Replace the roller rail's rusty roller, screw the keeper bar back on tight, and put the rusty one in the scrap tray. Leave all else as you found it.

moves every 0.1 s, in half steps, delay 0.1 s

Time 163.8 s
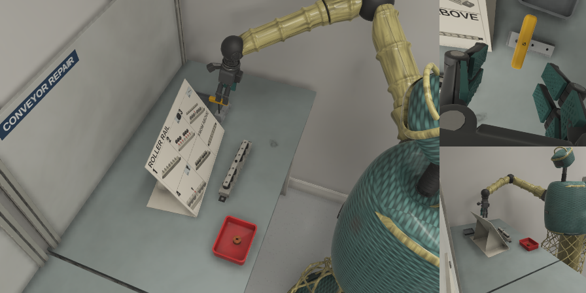C552 R503767529483598513539495592070e630678540

R548470462514500514500
R533480474508500510500
R518490485504500505500
R506496493
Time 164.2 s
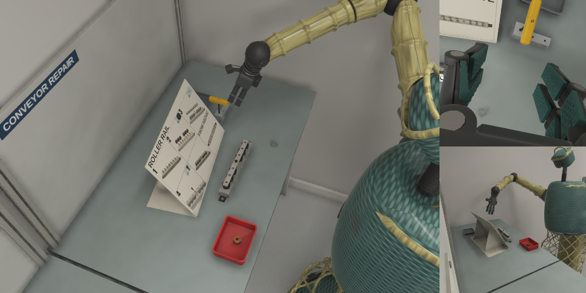C552 R512762522473594521539491592070e640677540

R499498498500500500500
hold
hold
hold
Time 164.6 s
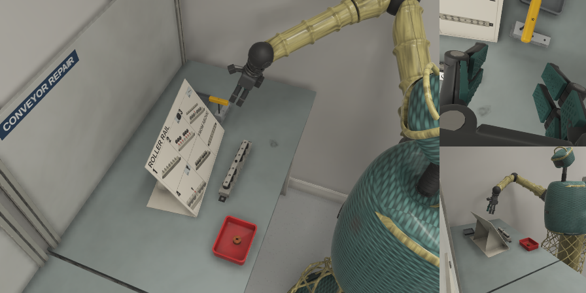C552 R513761522472594521539491591070e641677540

R499500498
hold
hold
hold
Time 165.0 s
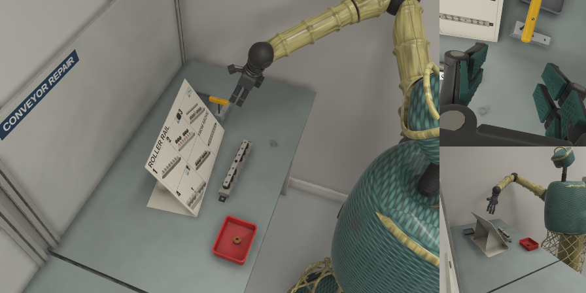C552 R513761521472594521539491591070e641677540

hold
hold
